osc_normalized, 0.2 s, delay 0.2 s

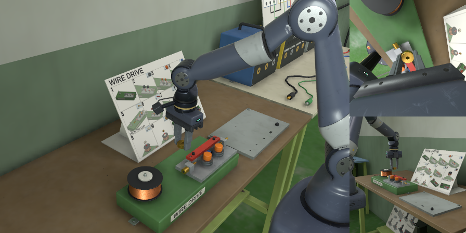R 476 152 146, 0 -1 -100, 99 -13 0, 31. Base. Camera -40 824 719, 55 -67 -49, -76 -65 4

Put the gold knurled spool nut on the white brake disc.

[0.007, 0.298, -0.011, 0.004, 0.009, 0.088, 1.00, 0.000, 0.000, 0.000]
